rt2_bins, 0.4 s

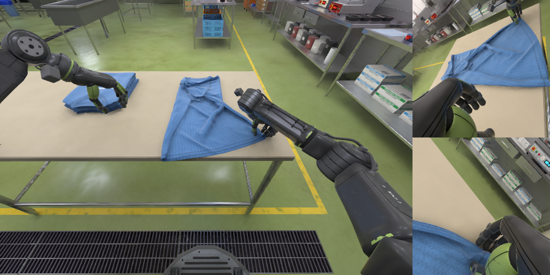R 584 -234 816, 0 0 -100, 37 -93 0, 29, tips 15 26 124, 21 69 125, 4 71 125, -13 68 122, -28 70 109. L 539 312 984, 0 0 -100, -63 77 0, 41, tips 15 -19 124, 21 -75 125, 4 -75 125, -12 -75 122, -28 -78 109. Base. Head 0 47. Camera 102 1 1301, 68 0 -73, 0 -100 0

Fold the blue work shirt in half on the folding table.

0 128 128 128 128 128 128 249 128 137 126 128 122 127 128 124 127 128 124 128 128 125 128 128 128 128 128 128 128 146 128 128 128 128 128 128 128 128 128 128 128 128 128 128 128 128 128 128 128 128
